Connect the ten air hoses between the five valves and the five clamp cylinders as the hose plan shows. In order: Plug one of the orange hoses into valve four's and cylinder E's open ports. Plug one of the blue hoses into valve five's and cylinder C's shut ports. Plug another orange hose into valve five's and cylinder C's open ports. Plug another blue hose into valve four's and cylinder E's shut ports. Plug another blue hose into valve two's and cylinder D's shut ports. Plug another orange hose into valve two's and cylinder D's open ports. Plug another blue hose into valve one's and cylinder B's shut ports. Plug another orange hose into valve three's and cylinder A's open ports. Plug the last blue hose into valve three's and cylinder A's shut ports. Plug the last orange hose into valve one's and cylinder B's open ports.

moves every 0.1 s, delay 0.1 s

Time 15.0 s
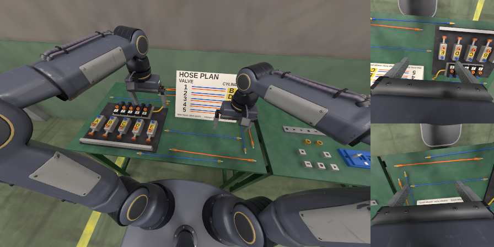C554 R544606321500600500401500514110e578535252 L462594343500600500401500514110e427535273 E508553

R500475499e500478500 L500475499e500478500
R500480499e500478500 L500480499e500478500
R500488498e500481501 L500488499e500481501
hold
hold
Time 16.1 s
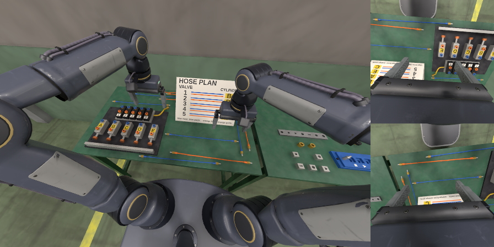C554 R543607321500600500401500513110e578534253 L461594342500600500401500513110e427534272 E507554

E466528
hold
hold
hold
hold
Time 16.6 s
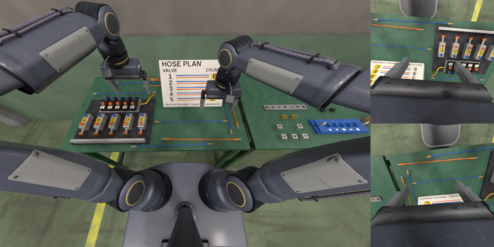C561 R530605328500600500400500500110e574532265 L446592338500600500400500500110e422532264 E500560

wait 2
R501499499500499500460 L501500499500501500460
R503501499498497500460 L502504497499503500460
R505503498496493500460 L505510495496507500460
R510507498493487499460 L508519492493513501460
R514510498491481499460 L511527490491519502460
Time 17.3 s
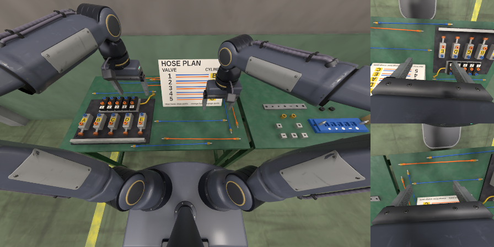C561 R531606328500600497400500495089e574532266 L447594337500600497400500505086e422532265 E500560

R519514497487475497468 L516539488488525503471
R522518496485471495500 L519546488487530504500
R525524497484468492500 L521552488487533506500
R528531496484465490500 L522555488488534507500
R528538495485465488500 L519549491490529507500
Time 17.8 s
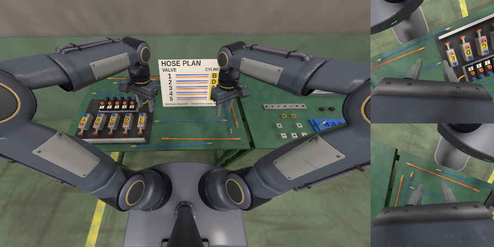C561 R541614327513596477413500451042e572533277 L456615332488597479413499549042e427533279 E500560

R529544494486465486500 L517542493492525506500
R529549495488465484500 L512532495495519505500
R529552495490465483500 L509523496497513503500
R528553495493467483500 L505512497499507502500
R525551496496470484500
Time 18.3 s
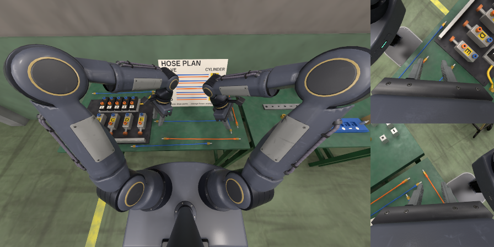C561 R556638325553581475458499409042e565539295 L463635329468592475440500580042e437539295 E500560

R523548496498475486500 L500500499
R520542497499481490500
R515534498500487493500
R512527498501492496500
R508517498
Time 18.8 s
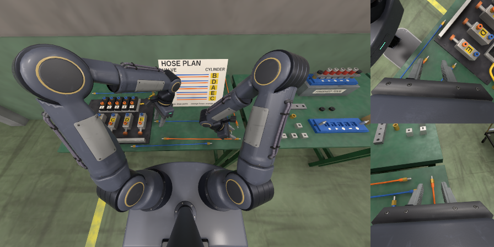C561 R568661324575566498498499400042e554552314 L464637329467591476441500581042e438539296 E500560

R505510499
R502504499500500500500
R500501499
hold
hold
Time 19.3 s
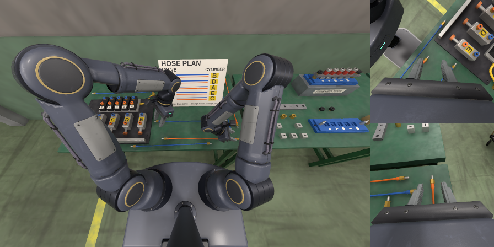C561 R570667323577564500501500400042e552556318 L464637329467591476441500581042e438539296 E500560

hold
hold
R500499499 L500499498
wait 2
R500499498
hold
R500499499
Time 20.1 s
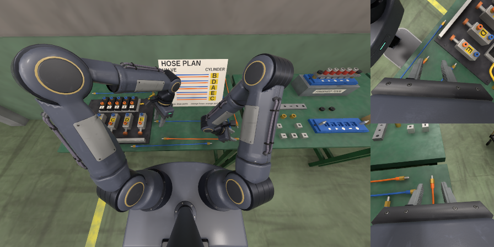C561 R570667323577564500500500400042e552556318 L464636329467591476441500581042e438539296 E500560

R501501500500500500480
R504505500
R508510499
R512515499
R512517499
R509516500
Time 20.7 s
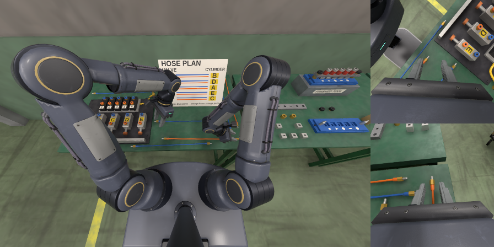C561 R573671323577564500500500400025e553559320 L464636329467591476441500581042e438539296 E500560

R505512500
R502509499
R501504499
R500501499
hold
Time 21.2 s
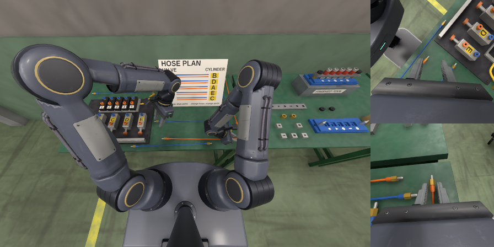C561 R576677324577564500500500400022e553564324 L464636329467591476441500581042e438539296 E500560

R499500499500501500478
hold
R500499499
hold
hold
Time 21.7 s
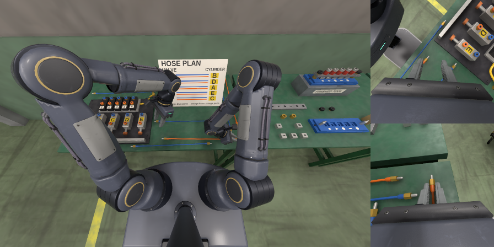C561 R576677324577564499499500400011e553564324 L464636329467591476441500581042e438539296 E500560

hold
hold
hold
R500497499 L502503498500504500500
R500493499500500501500 L504507497499508501500
R499487500500500504500 L507513496499513502500
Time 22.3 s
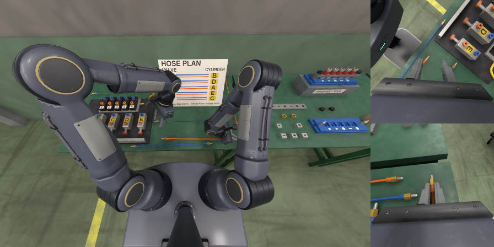C561 R576676323576564499500500400010e553563324 L464637328466591477444500583042e438539296 E500560

R499483501501500508500 L510517496499518503500
R497477502501501514500 L515524494498523506500
R495474501500501519500 L519528492497525508500
R491472501500501526500 L521531492498524510500
R487472500500501530500 L519530492498521511500
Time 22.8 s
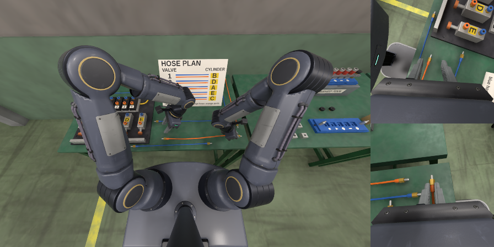C561 R574666324560580499499500400010e564549309 L471649326451586488477500597042e449543304 E500560

R484470499500500533500 L515529493499517511500
R482471498500499533500 L510527494500512509500
R482475498501499529500 L503523496500507506500
R483480498501500523500 L499518498500503503500
R487485498500500516500 L496512499500501501500
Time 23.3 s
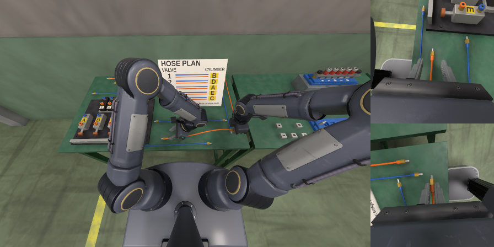C561 R566652324510599500499500400010e580537277 L476663324436577500500500600042e469554312 E500560

R491489498500499512500 L496508499
L497504499
R498498499500500502500
hold
hold
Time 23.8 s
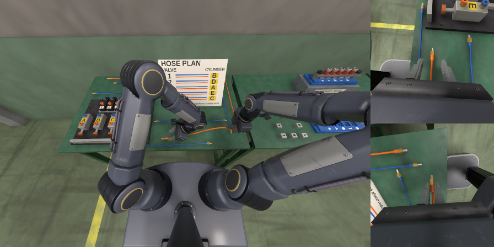C561 R563648324496600500500500400010e581535270 L476666324436577500501500600042e471556314 E500560

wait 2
L496502499500500499480
L492506499500500497500
L486512499500500496500
L484515500500501495500
L485517500500501496500
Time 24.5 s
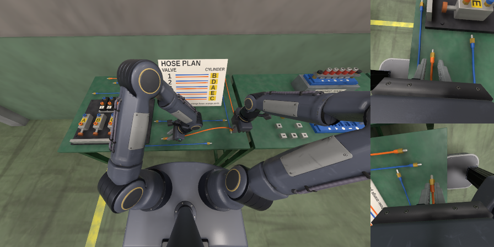C561 R563649324496600500500500400010e581535270 L472670324439579500501500600022e469556314 E500560

L490515500500500497500
L494511499
L497506499
L499503499
hold
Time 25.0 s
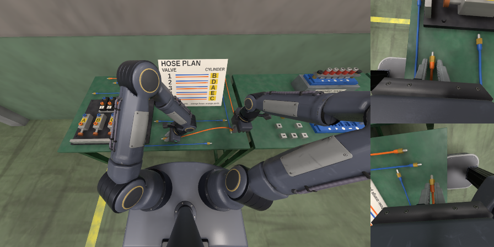C561 R563649324496600500500500400010e581535270 L468676324442581500501501600022e467558317 E500560

hold
L500499499501500499478
hold
hold
L499500499
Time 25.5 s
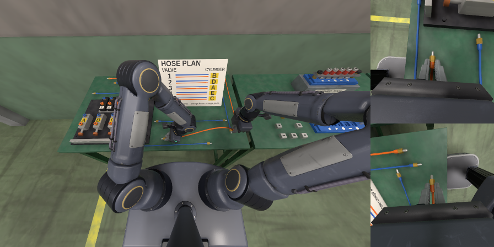C561 R563649324496600500500500400010e581535270 L469676324442582501501500600011e467558317 E500560

hold
hold
hold
hold
L499500499
hold
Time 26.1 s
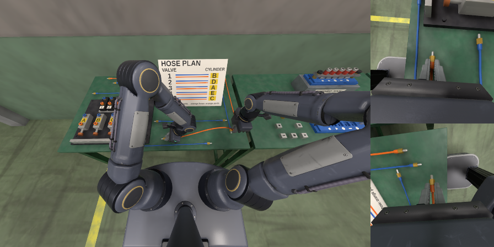C561 R563649324496600500500500400010e581535270 L468676324442582501501500600010e467558317 E500560

hold
R493499499500499501500 L499497499
R486499498500499502500 L498493500
R476500497500498503500 L496486503500502498500
R467500497500497504500 L492481508500504495500
R455500497500495505500 L487475515499506491500
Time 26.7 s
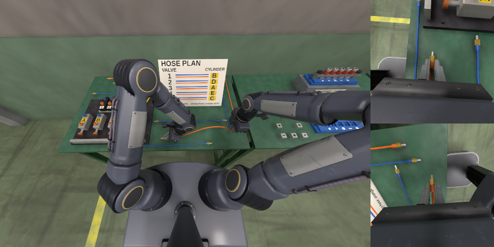C561 R558649323494600500501500400010e581535271 L468673324443582501502500600010e465556316 E500560

R448499497500494506500 L482472522499508488500
R442500496500494507500 L476470530498511484500
R439500495499494507500 L472470536497514481500
R440500495499494507500 L470471538496515479500
R443500497499494507500 L471472538495515480500
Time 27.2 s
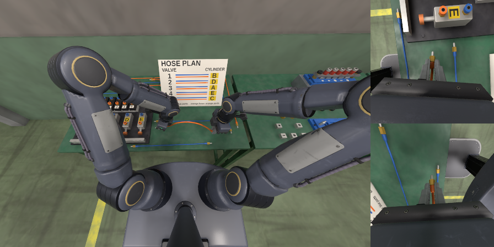C561 R532649322484599498511500401010e578537280 L458659337465593506518501598010e438544305 E500560

R453500497499495506500 L475476532495513483500
R462500498500496505500 L480480526496511486500
R473499498500497504500 L486485519497508490500
R483499498500498503500 L491490512498505494500
R491499498 L496495505499503497500
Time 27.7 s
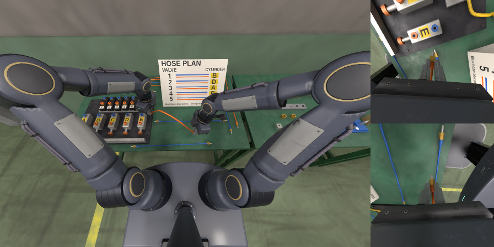C561 R510649321476597495520500402010e573540292 L447648353494600503538500592010e418544296 E500560

hold
hold
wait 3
L501499499
hold
hold
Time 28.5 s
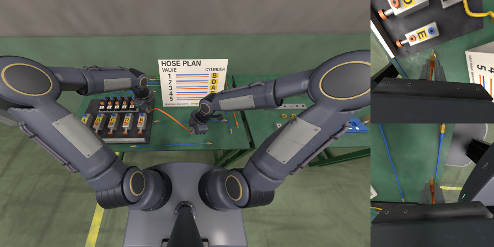C561 R507649321474597495520500402010e572540293 L446647354496600502541500591010e417545296 E500560

L501500499
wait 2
B501502500
B505511501
B511524501
B518538502
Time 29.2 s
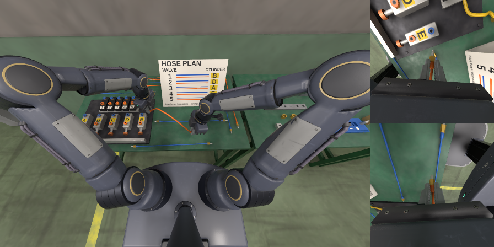C561 R507649321474596495520500402010e571540293 L445647354496600502541500591010e416545296 E500560

B522547502
B525552503
B525553503
B523549503
B519540502
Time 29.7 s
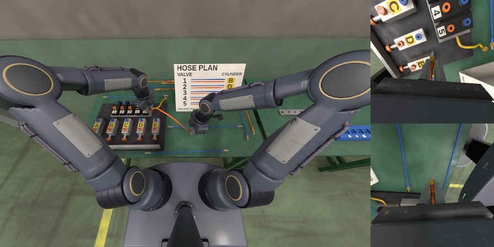C561 R507649321474597495520500402010e572540293 L446647354496600502541500591010e417545296 E500560

B513528501
B507515500
hold
hold
hold
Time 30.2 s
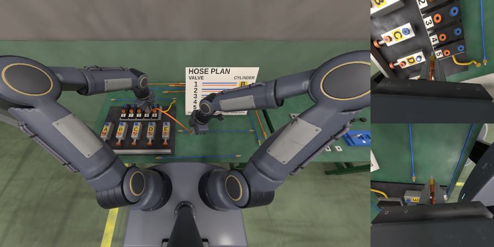C561 R508649320475597495520500402010e573540292 L447647354497600502541500591010e418545295 E500560

hold
hold
L500499499
hold
hold
hold
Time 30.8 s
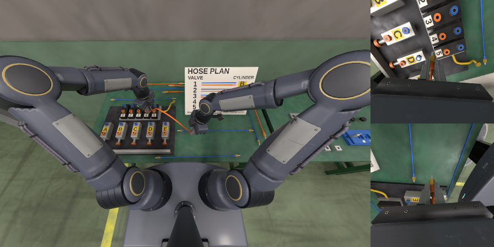C561 R507649321474597495520500402010e572540293 L446647354496600502541500591010e417545296 E500560

R493498501500499502500 L498498502499501497500
R485497503499499504500 L495497505497503493500
R473494505498499508500 L491495509494507488500
R462491506498498511500 L489494511491510483500
R451488507497498514500 L487492514487513478500
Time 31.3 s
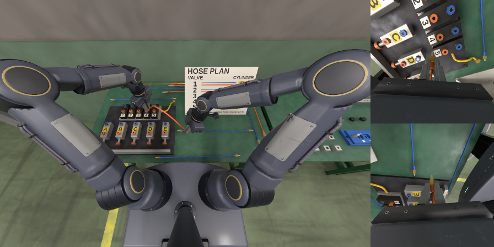C561 R499647322467594493522500402010e571542296 L443646357508600496547500588010e413547297 E500560

R443487508496498516500 L485491516484515475500
R445491508496498517500 L486495516483515476500
R453497507496498516500 L488500514484513479500
R467505504497499513500 L492507509486510484500
R477510502498499511500 L495512505489507488500
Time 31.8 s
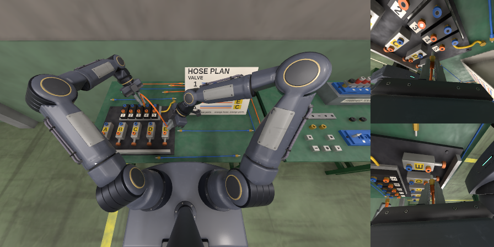C561 R474644326444582485526499403010e568552311 L436644365541584464567499575010e403567310 E500560

R489513500499499507500 L499515501493504493500
R496514499499500504500 L500515500496502497500
R500512499499500503500 L501512499498500499500
R501509499 L501508499
L501504499500500500500
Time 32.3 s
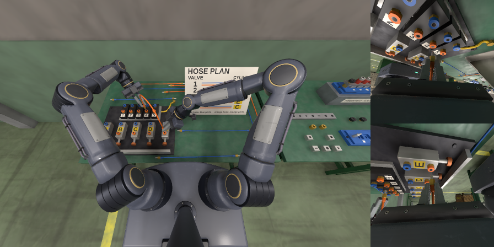C561 R469651327437575482526500404010e569562320 L435651366547575454570500571010e403581319 E500560

hold
hold
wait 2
R501502499 L500501499
R501504499 L500503499499500499500
R500507499 L500506499
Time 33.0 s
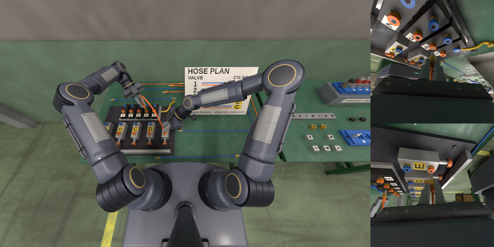C561 R469652327437575482527500404010e569563321 L435652366547575454570500571010e403582319 E500560

R500508499 L500507499
R500510499 L500509499
R501511499 L501511498
R501513499 L501512499
R501515499 L501515499
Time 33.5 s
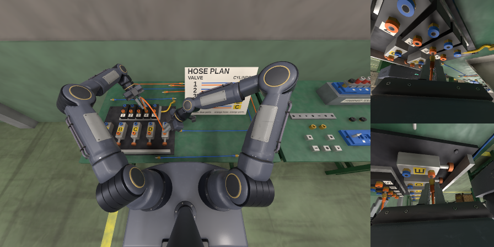C561 R469656327436575482527500404010e568566323 L435656366548574453570500571010e403585320 E500560

R501514499 L500514499
R501513499 L500514499
R501511499 L500511499
R501511499
hold
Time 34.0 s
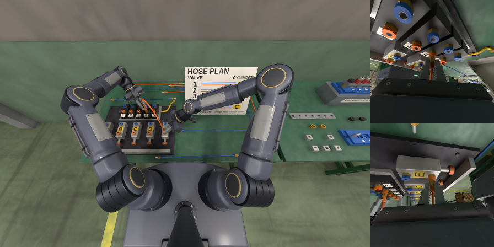C561 R468658328435574482527500404010e568569325 L435658367548573452570500571010e403588322 E500560

hold
R501506499500500497514 L501506499501500502514
R501502499 L501502499
L501501499
R501501499 L500501499
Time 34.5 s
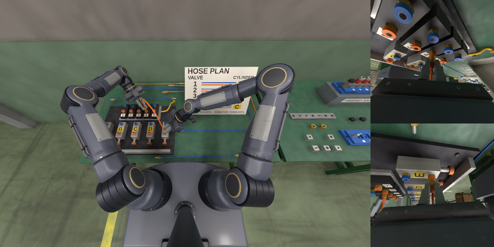C561 R469658327436574482527500404010e569569325 L435658367548574452570500571016e403587322 E500560

R502497499501500498500 L499495500502500502500
R505492499502500496500 L497491501504500503500
R508486500503500493500 L495486504506500505500
R510480501503500490500 L493479506508500507500
R509470502504500486500 L493469506510500511500
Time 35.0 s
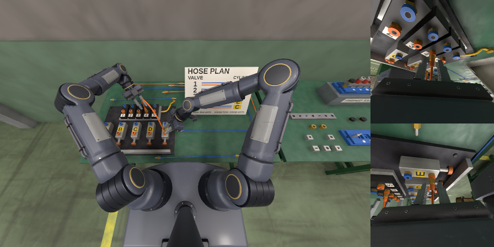C561 R471655327442580484527500404024e566563321 L433655368544579457570500571024e403583319 E500560

R508463501504500483500 L494460505513499513500
R510458500505500482500 L497451503515499515500
R515459500505500482500 L501446501515498515500
R524467500505500484500 L511448500512494514500
R534475502504500485500 L519454501509489511500
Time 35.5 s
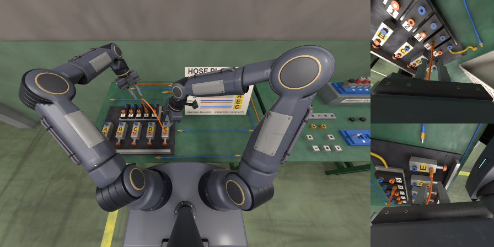C561 R477636328467594491527500404024e558544304 L432632370523595479569500573024e407561308 E500560

R548486503503500488500 L530463503505482507500
R559494505503500489500 L539471504502476503500
R567503505503500489500 L548481504500470498500
R569508505503501488500 L552489502499466496500
R570513504503502486500 L552497495499465497500
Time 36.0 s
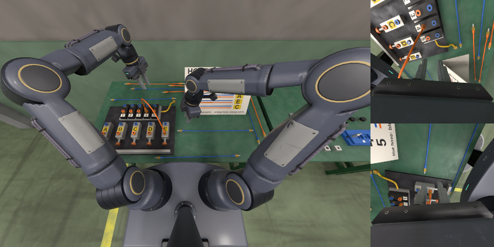C561 R504631331488599497526500404024e565537291 L450617372522597493535499594024e416550302 E500560

R571516505504503482518 L551502487499466500518
R570519505505504479500 L544506477500469504500
R569522505505506477500 L536509471500473507500
R569523505505506475500 L527510470499479509500
R569524505505506474500 L520510473498484508500
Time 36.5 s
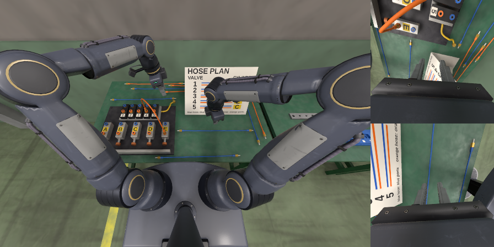C561 R540641334522598504519500402030e570536285 L473619363517598504480500598042e424542296 E500560

R569524506504506474500 L512508480498489506500
R568523505504506474500 L507505488499494504500
R565523505503505475500 L503501494
R560524504502505478500 L501500497
R552526504502504481500
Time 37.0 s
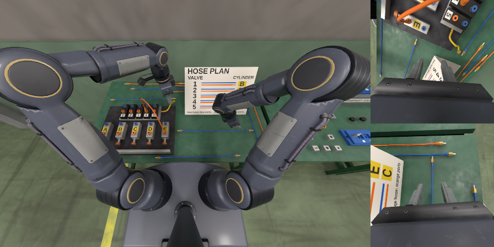C561 R575653337562578505508499400042e565541297 L477622356508600504467499594042e429539293 E500560

R542526503502503485500
R531524501501502490500
R520520500501501495500
R511514500
R505509499500500499500
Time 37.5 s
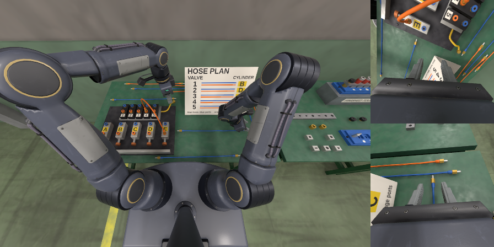C561 R593665338576565503503500400042e562552313 L477622356508600503467499595042e429539293 E500560

R502505499
hold
hold
hold
R502503500500500500480
R506507500500501500500
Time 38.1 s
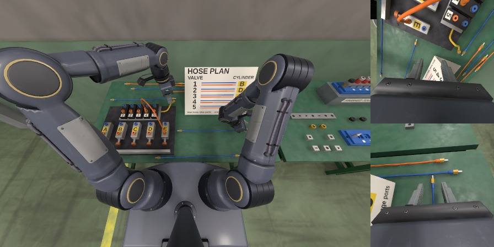C561 R594667338576564503503500400042e562555315 L477622356508600503467500595042e429539293 E500560

R510512499500502500500
R512516499500502500500
R510517499
R507514499
R503510499
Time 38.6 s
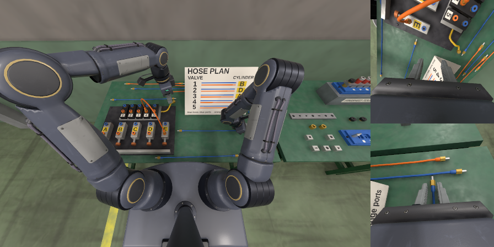C561 R599674338577564501501500400022e563560320 L477622356508600503467500595042e429539293 E500560

R501506499
hold
R500500499
R500500499500501500478
hold
hold
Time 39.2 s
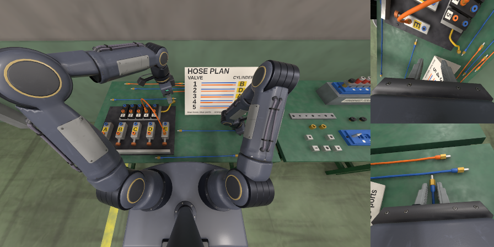C561 R599677338577564500501500400022e563563322 L477622356508600503467500595042e429539293 E500560

hold
hold
hold
hold
hold
R500496499 L503499496499500503500
